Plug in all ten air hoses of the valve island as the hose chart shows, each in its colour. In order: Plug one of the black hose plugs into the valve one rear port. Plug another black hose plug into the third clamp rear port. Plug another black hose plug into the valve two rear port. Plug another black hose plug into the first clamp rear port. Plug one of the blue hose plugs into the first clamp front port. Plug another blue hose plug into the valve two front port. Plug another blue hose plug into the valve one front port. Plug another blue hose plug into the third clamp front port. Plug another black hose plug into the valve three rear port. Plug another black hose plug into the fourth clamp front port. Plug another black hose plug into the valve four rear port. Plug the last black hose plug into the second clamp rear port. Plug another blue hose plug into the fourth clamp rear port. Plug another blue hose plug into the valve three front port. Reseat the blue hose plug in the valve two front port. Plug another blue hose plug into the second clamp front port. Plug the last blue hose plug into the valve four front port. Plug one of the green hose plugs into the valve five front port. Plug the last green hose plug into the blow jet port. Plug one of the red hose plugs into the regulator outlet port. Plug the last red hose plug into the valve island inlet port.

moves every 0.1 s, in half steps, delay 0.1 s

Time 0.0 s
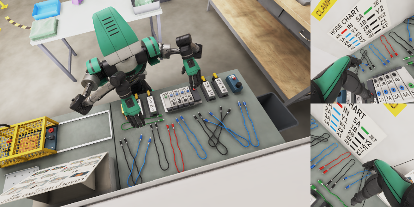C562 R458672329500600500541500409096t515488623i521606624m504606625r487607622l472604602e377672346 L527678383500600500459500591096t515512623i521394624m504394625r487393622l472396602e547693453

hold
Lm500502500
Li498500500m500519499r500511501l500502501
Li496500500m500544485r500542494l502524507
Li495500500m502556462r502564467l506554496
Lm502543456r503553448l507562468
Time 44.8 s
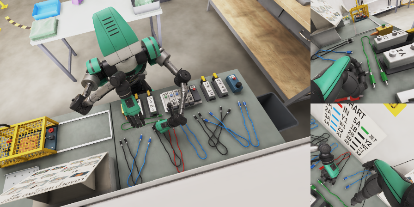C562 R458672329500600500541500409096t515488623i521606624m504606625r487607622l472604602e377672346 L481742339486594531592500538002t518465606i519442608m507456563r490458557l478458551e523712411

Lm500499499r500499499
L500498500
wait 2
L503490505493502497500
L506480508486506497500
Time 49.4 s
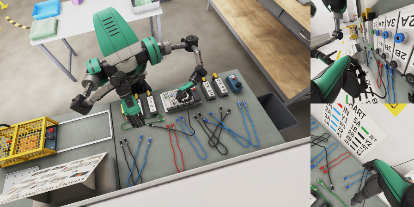C562 R458672329500600500541500409096t515488623i521606624m504606625r487607622l472604602e377672346 L522710363499552414600504501002t519465606i519442608m507455563r490457556l478458551e544697484

L536496534484486494500e470420555
L538502537483486497500e472478554
L534502535483488497500
L529504531485488496500t500486493i503515489
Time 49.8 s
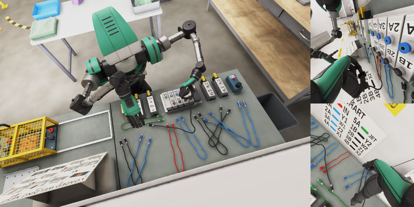C562 R458672329500600500541500409096t515488623i521606624m504606625r487607622l472604602e377672346 L529709368508542410600500509002t519465606i519442608m507455563r490457556l478458551e539679494

L526512531484488494500
L524532534485490496500
L523544530489492498500
L518548522493494497500
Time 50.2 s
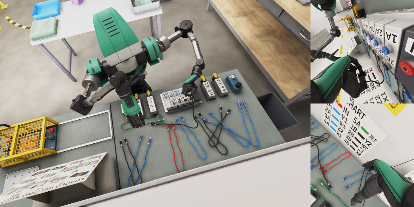C562 R458672329500600500541500409096t515488623i521606624m504606625r487607622l472604602e378672346 L535713376517531406598499517002t518465606i519442608m507455563r490457556l478458551e534688505

L509540513496496498500
L503528508
L501514504
hold
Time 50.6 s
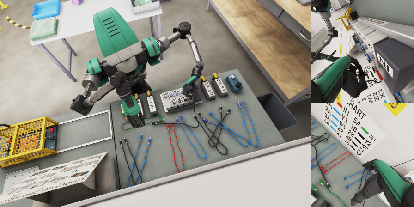C562 R458672329500600500541500409096t515488623i521606624m504606625r487607622l472604602e378672346 L537720378519528406598498520002t518465606i519442608m507455563r490457556l478458551e532691507

hold
L500500500
hold
hold
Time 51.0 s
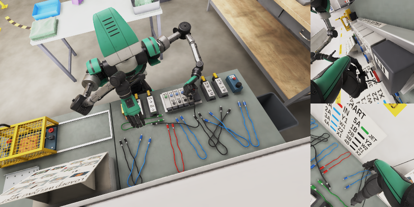C562 R458672329500600500541500409096t515488623i521606624m504606625r487607622l472604602e378672346 L537721378519528406598498520002t518465606i519442608m507455563r490457556l478458551e532691507

hold
L500498500497500499500
hold
L503502501
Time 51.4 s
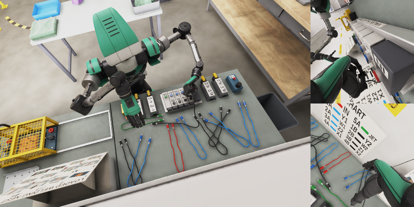C562 R458672329500600500541500409096t515488623i521606624m504606625r487607622l472604602e378672346 L537721378519527406598498520002t518465606i519442608m507455563r490457556l478458551e532692507

L503504501
L502506499e502512499
L500506500
L500506500
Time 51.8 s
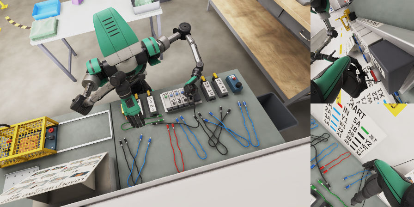C562 R458672329500600500541500409096t515488623i521606624m504606625r487607622l472604602e377672346 L538722378519527406598498520002t518465606i519442608m507455563r490457556l478458551e533694507

L500510500e500510500
L499510498
L500510500t502486493
L500508500e499510503
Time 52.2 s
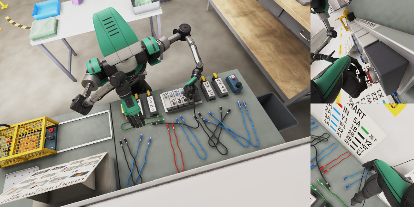C562 R458673329500600500541500409096t515488623i521606624m504606625r487607622l472604602e377672346 L538724378519527406598498520002t518465606i519442608m507455563r490457556l478458551e533695507

L500498500e500500500
L501498502
hold
hold
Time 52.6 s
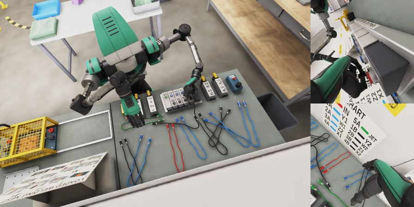C562 R458672329500600500541500409096t515488623i521606624m504606625r487607622l472604602e377672346 L538724378519527406598498520002t518465606i519442608m507455563r490457556l478458551e533695507

hold
hold
hold
L500502500
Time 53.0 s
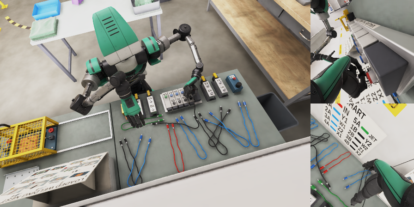C562 R458672329500600500541500409096t515488623i521606624m504606625r487607622l472604602e377672346 L538724378519527406598498520002t518465606i519442608m507455563r490457556l478458551e533695507

hold
L500504500
hold
hold
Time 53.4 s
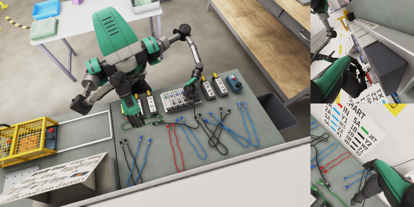C562 R458672329500600500541500409096t515488623i521606624m504606625r487607622l472604602e377672346 L538724378519527406598498520002t518465606i519442608m507455563r490457556l478458551e533695507

L501504502
L500504500
L500502500
L498502501
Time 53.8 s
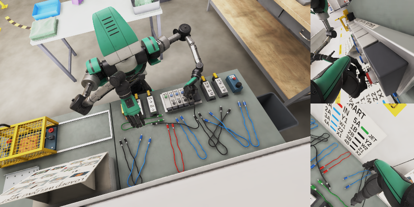C562 R458672329500600500541500409096t515488623i521606624m504606625r487607622l472604602e377672346 L538724378519527406598498520002t518465606i519442608m507455563r490457556l478458551e533695507

L499500503
L504498502
L503500501
L501498497
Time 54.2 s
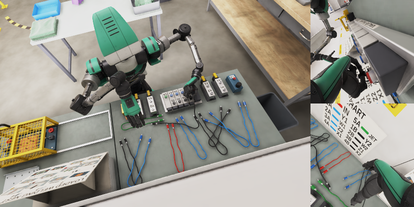C562 R458672329500600500541500409096t515488623i521606624m504606625r487607622l472604602e377672346 L538724378519527406598498520002t518465606i519442608m507455563r490457556l478458551e533695507

hold
hold
L500502500500500500500
L500504500
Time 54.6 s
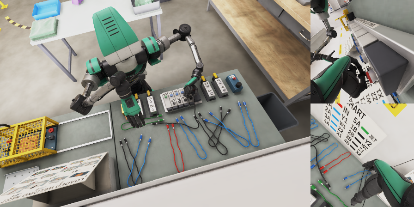C562 R458672329500600500541500409096t515488623i521606624m504606625r487607622l472604602e377672346 L538724378519527406598498520002t518465606i519442608m507455563r490457556l478458551e533695506

L500506500
L500506500
L503504501
L504504502
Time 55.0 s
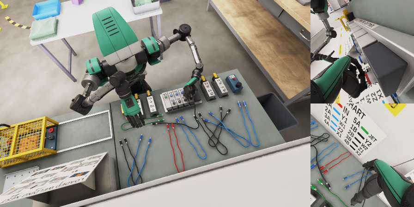C562 R458672329500600500541500409096t515488623i521606624m504606625r487607622l472604602e377672346 L538724377519527406598498520002t518465606i519442608m507455563r490457556l478458551e533695506

L503504501
L501506502
L500506500501498502500t503486493
L501508502
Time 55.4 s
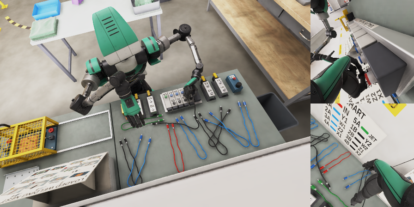C562 R458672329500600500541500409096t515488623i521606624m504606625r487607622l472604602e377672346 L538724377520527406598499520002t518465606i519442608m507455563r490457556l478458551e533695506

hold
L500508500501500502500
L500508500
L500510500502500503500
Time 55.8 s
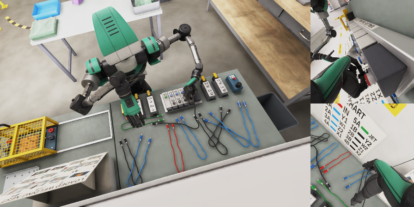C562 R458672329500600500541500409096t515488623i521606624m504606625r487607622l472604602e377672346 L538725378520528406598499521002t518465606i519442608m507455563r490457556l478458551e533695506

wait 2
L500506500
hold
L501504502
L501502502
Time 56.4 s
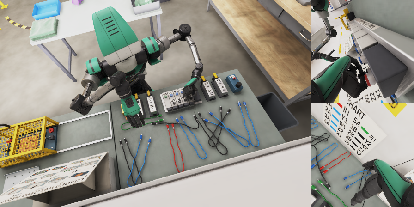C562 R458672329500600500541500409096t515488623i521606624m504606625r487607622l472604602e377672346 L538725378520529406598500521002t518465606i519442608m507455563r490457556l478458551e533695506

L500502500
hold
L500504500
hold
L500506500
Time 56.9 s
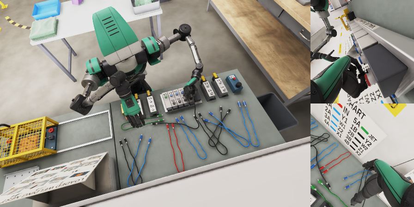C562 R458672329500600500541500409096t515488623i521606624m504606625r487607622l472604602e377672346 L538725378520529406598500521002t518465606i519442607m507455563r490457556l478458551e533695506

L502504499
L503502498
L501502497
L501500497
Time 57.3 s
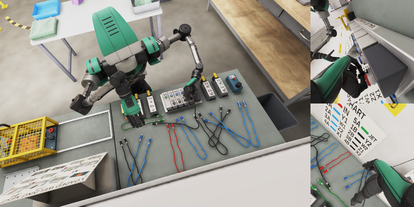C562 R458672329500600500541500409096t515488623i521606624m504606625r487607622l472604602e377672346 L538725377520529406598500521002t518465606i519442607m507455563r490457556l478458551e533695506

L499500496
L499502496
hold
L499504498
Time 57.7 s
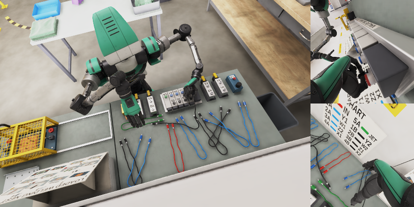C562 R458672329500600500541500409096t515488623i521606624m504606625r487607622l472604602e377672346 L538725377520529406598500521002t518465606i519442607m507455563r490457556l478458551e533695506

L500506500
hold
L499508498
hold
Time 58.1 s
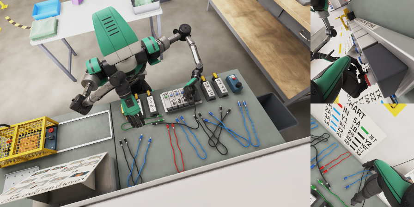C562 R458672329500600500541500409096t515488623i521606624m504606625r487607622l472604602e377672346 L538725377520529406598500521002t518465606i519442607m507455563r490457556l478458551e533695506

L499506498
L497504499
L496504501
L496502501t504486493
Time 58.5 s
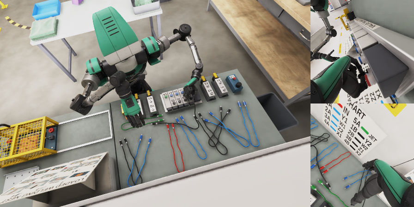C562 R458672329500600500541500409096t515488623i521606624m504606625r487607622l472604602e377672346 L538725377520529406598500521002t518466606i519442607m507455563r490457556l478458551e533695506

L497500502
hold
L496500505
L496498505
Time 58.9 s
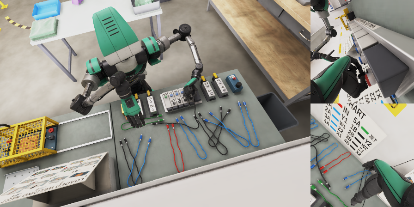C562 R458672329500600500541500409096t515488623i521606624m504606625r487607622l472604602e377672346 L538725378520529406598500521002t518466606i519442607m507455563r490457556l478458551e533695506

L496500505
L498502504
L498504501
hold
L498506501
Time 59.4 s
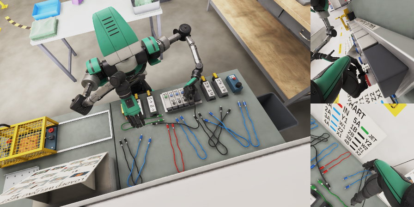C562 R458672329500600500541500409096t515488623i521606624m504606625r487607622l472604602e377672346 L538725378520529406598500521002t519466606i519442607m507455563r490457556l478458551e533695506

hold
L499506503
L501504504
L503504505
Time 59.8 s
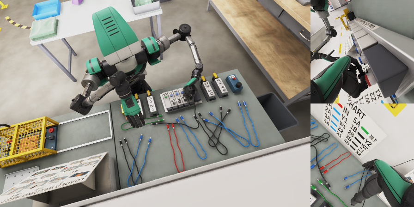C562 R458672329500600500541500409096t515488623i521606624m504606625r487607622l472604602e377672346 L538725378520529406598500521002t519466606i519442607m507455563r490457556l478458551e533695506

L502502503
L502500503
hold
L501502502
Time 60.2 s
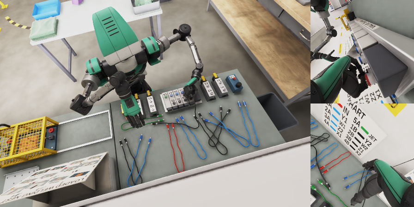C562 R458672329500600500541500409096t515488623i521606624m504606625r487607622l472604602e377672346 L538725378519529406598500520002t519466606i519442607m507455563r490457556l478458551e533695506

L500504500
hold
L501506502
L504506502
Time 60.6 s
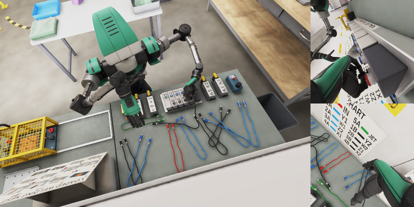C562 R458672329500600500541500409096t515488623i521606624m504606625r487607622l472604602e377672346 L538725378520529406598500521002t519466606i519442607m507455563r490457556l478458551e533695506

L504504499
L505502497
L506502498
L505500497
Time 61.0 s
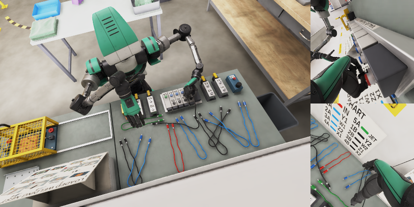C562 R458672329500600500541500409096t515488623i521606624m504606625r487607622l472604602e377672346 L538725377519529406598500520002t519466606i519442607m507455563r490457556l478458551e533695506

L503500498
L502502499
L502504499
hold
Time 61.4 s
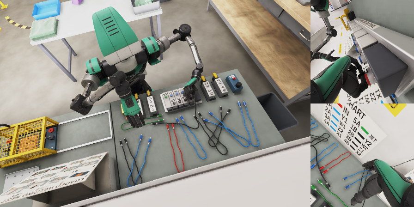C562 R458672329500600500541500409096t515488623i521606624m504606625r487607622l472604602e377672346 L538725377520529406598500521002t519466606i519442607m507455563r490457556l478458551e533695506

L500506500
L502506499
L501504497
L499502496
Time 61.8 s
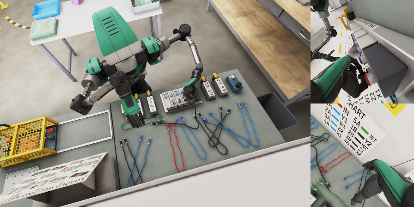C562 R458672329500600500541500409096t515488623i521606624m504606625r487607622l472604602e377672346 L538725377520529406598500521002t519466606i519442607m507455563r490457556l478458551e533695506

hold
L498500494
L498500497
L497502499
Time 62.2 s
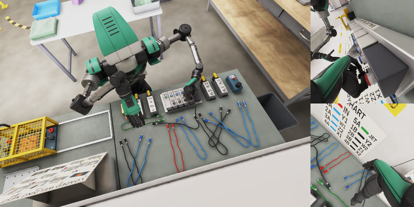C562 R458672329500600500541500409096t515488623i521606624m504606625r487607622l472604602e377672346 L538725377520529406598500521003t519466606i520442607m507455563r490457556l478458551e533695506

L498504501
hold
L499506498
L497506499
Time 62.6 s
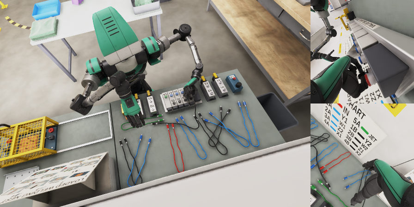C562 R458672329500600500541500409096t515488623i521606624m504606625r487607622l472604602e377672346 L538725377520529406598500521003t519466606i519442607m507455563r490457556l478458551e533695506

L494504499i502514491
L493502500
hold
L493500500
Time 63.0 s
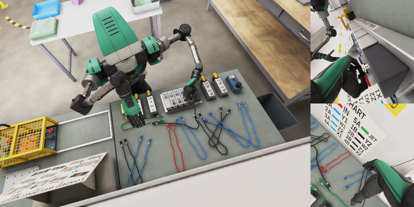C562 R458672329500600500541500409096t515488623i521606624m504606625r487607622l472604602e377672346 L538725377520529406598500521003t519466606i519443607m507455563r490457556l478458551e533695506

L496500501t504485492
hold
L497502499
L497504499
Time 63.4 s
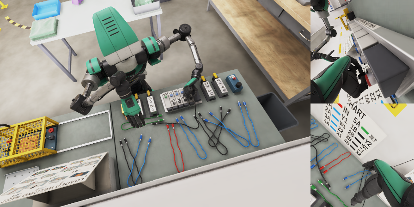C562 R458672329500600500541500409096t515488623i521606624m504606625r487607622l472604602e377672346 L538725377520529406598500521003t519466606i519443607m507455563r490457556l478458551e533695506

L496506501
hold
L493504500
L492502503
hold
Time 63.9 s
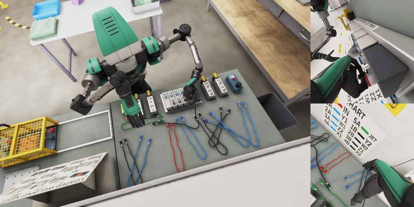C562 R458672329500600500541500409096t515488623i521606624m504606625r487607622l472604602e377672346 L538725377520529406598500521003t519466606i519443607m507455563r490457556l478458551e533695506

L497502502
L498504501
hold
L498506501
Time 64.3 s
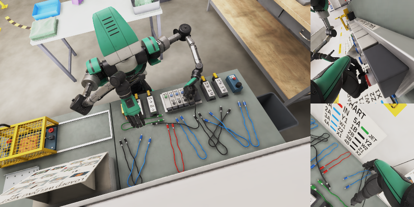C562 R458672329500600500541500409096t515488623i521606624m504606625r487607622l472604602e377672346 L538725378520529406598500521003t519466606i519443607m507455563r490457556l478458551e533695506

hold
L495504503
L496504505
L497502507
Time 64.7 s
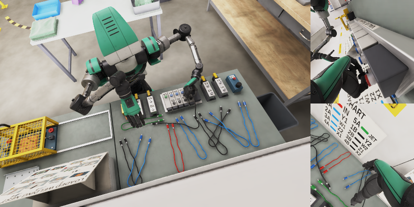C562 R458672329500600500541500409096t515488623i521606624m504606625r487607622l472604602e377672346 L538725378520529406598500521003t519466607i519443607m507455563r490457556l478458551e533695507

L497500507
L497500502
hold
L498502501
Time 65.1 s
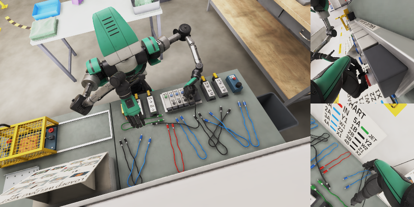C562 R458672329500600500541500409096t515488623i521606624m504606625r487607622l472604602e377672346 L538725378520529406598500521003t519466607i519443607m507455563r490457556l478458551e533695507

L498504501t503484491i503513491
L497506502
hold
L499506503
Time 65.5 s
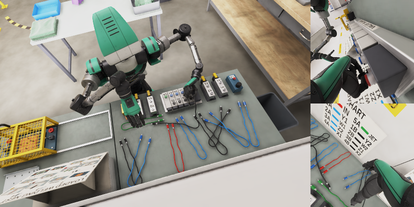C562 R458672329500600500541500409096t515488623i521606624m504606625r487607622l472604602e377672346 L538725378520529406598500521003t519466607i518443607m507455563r490457556l478458551e533695507

hold
hold
hold
L500506500
L501504502
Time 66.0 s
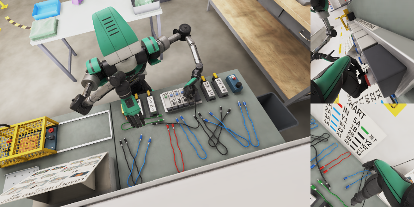C562 R458672329500600500541500409096t515488623i521606624m504606625r487607622l472604602e377672346 L538725378520529406598500521003t519466606i518443607m507455563r490457556l478458551e533695506

L501502504
hold
L499504503
L500504500
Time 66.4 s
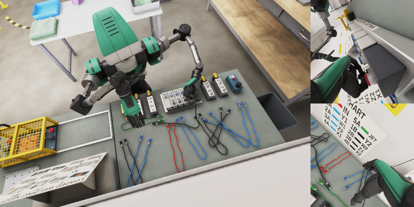C562 R458672329500600500541500409096t515488623i521606624m504606625r487607622l472604602e377672346 L538725378520529406598500521003t519466606i518443607m507455563r490457556l478458551e533695507

L500506500
hold
L502504503
L503502501
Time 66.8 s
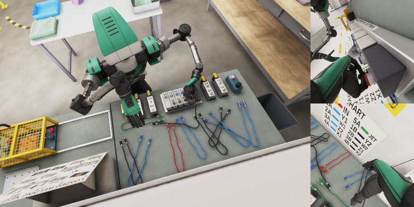C562 R458672329500600500541500409096t515488623i521606624m504606625r487607622l472604602e377672346 L538725378520529406598500521003t519466606i518443607m507455563r490457556l478458551e533695506

L502504499
hold
L500506500
hold
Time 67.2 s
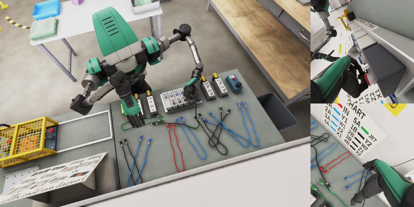C562 R458672329500600500541500409096t515488623i521606624m504606625r487607622l472604602e377672346 L538725378520529406598500521002t519466606i518442607m507455563r490457556l478458551e533695506

L503508501
L506504501
L502504499
Lt502485491
hold
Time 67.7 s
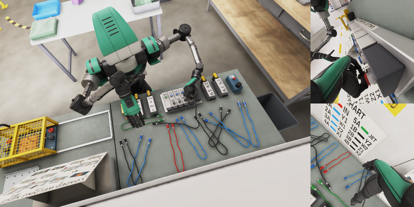C562 R458672329500600500541500409096t515488623i521606624m504606625r487607622l472604602e377672346 L538725378520529406598500520002t520466606i518442607m507455563r490457556l478458551e533695506

L500506500
hold
L502506499
L503504498
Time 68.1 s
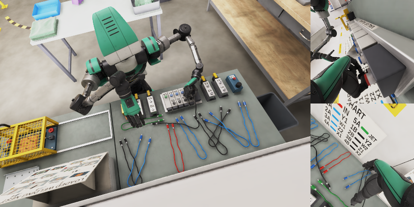C562 R458672329500600500541500409096t515488623i521606624m504606625r487607622l472604602e377672346 L538725378520529406598500521002t519466606i518442607m507455563r490457556l478458551e533695506

hold
hold
L502504499
L502506499
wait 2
L502504496
hold
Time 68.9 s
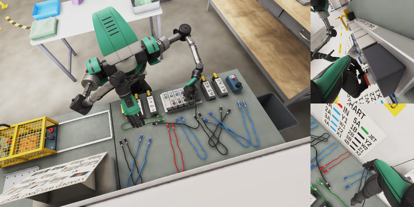C562 R458672329500600500541500409096t515488623i521606624m504606625r487607622l472604602e377672346 L538725378520529406598500521002t519466606i518442607m507455563r490457556l478458551e533695506

hold
L502506499
hold
hold
L502504496
